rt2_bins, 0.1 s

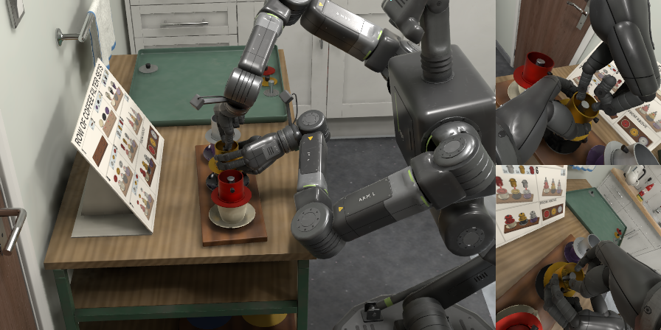R 511 -134 155, 0 0 -100, 24 -97 0, 8, tips 15 31 124, 16 63 125, 7 44 67, -10 42 59, -22 40 54. L 511 -132 118, 75 -51 -41, -56 -83 0, 50, tips 15 -13 124, 24 -78 125, 6 -79 125, -10 -43 56, -22 -42 51. Base. Camera 564 1388 1099, -6 -83 -56, -100 8 -2

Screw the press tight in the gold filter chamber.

0 128 128 128 127 128 167 233 128 128 128 128 128 128 128 127 129 128 127 130 128 128 128 128 128 128 128 128 128 160 128 128 128 128 128 128 128 128 128 128 128 128 128 128 128 128 128 128
